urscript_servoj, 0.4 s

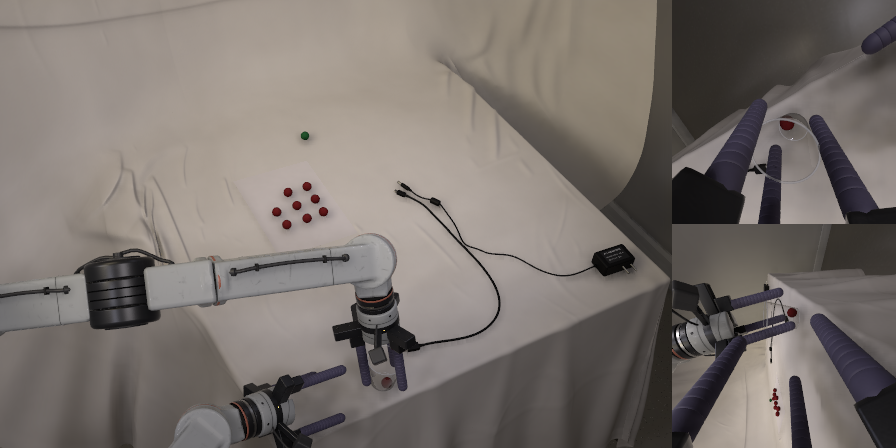R joints 81 -4 97 73 16 36 85, 716 368 66, 62 75 -24, 51 -62 -60, 87. L joints 118 0 -49 50 86 -90 104, 800 442 44, 25 -16 -96, -88 -46 -15, 59. Torso joints 440. Camera 939 -553 1390, -17 69 -70, 96 28 4
servoj([1.4154, -0.0661, 1.6896, 1.2714, 0.2782, 0.6298, 1.4809]) # right
rq_move(64) # right
servoj([2.0573, 0.0047, -0.8612, 0.8711, 1.4994, -1.5795, 1.8096]) # left
rq_move(124) # left
set_torso([0.440])

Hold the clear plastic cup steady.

servoj([1.4154, -0.0668, 1.6892, 1.2699, 0.2792, 0.6290, 1.4804]) # right
servoj([2.1163, -0.0747, -0.8566, 1.0489, 1.4978, -1.5244, 1.7215]) # left
rq_move(130) # left
